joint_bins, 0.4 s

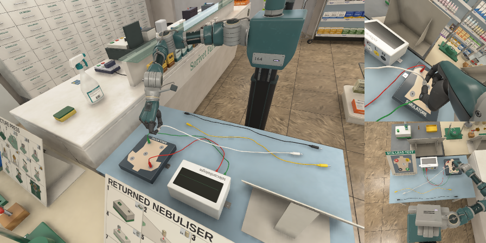R joints 81 73 -91 99 76 -41 24, 577 -314 144, 2 12 -99, 99 15 4, 0, tips 18 36 106, 19 58 108, 7 45 63, -10 43 56, -22 42 51. Torso joints 708. Base. Camera 965 116 669, -61 -45 -66, -51 85 -12

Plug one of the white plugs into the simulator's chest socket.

108 113 144 71 225 135 55 0 128 128 128 128 128 128 128 128 128 128 128 128 128 128 128 128 128 128 128
